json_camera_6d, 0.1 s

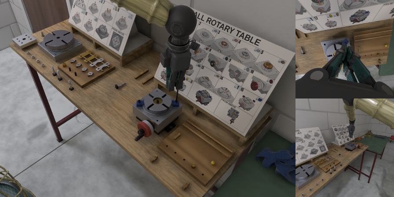R 88 -47 898, 0 70 71, 33 68 -66, 4. Base. Camera 1650, 0 -70 -71
{"arm": {"position": [0.088, -0.047, 0.898], "rotation": [0.945, -0.230, 0.231, 0.326, 0.676, -0.661], "gripper": 0.004}, "base": [0.000, 0.000, 0.000]}

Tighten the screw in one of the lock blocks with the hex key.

{"arm": {"position": [0.087, -0.048, 0.901], "rotation": [0.985, -0.118, 0.122, 0.170, 0.705, -0.688], "gripper": 0.000}, "base": [0.000, 0.000, 0.000]}
